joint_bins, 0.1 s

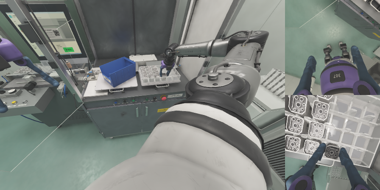R joints 66 102 -85 91 -95 60 -141, 341 -701 55, 18 -18 -97, -71 -71 0, 37. L joints 109 4 -83 80 -72 101 -102, 443 -38 308, 0 0 -100, 0 -100 0, 100. Torso joints 230. Camera 88 -65 492, 42 -57 -71, -81 -59 0

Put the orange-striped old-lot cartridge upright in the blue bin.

129 129 130 129 128 130 128 70 128 128 128 128 128 128 128 255 128
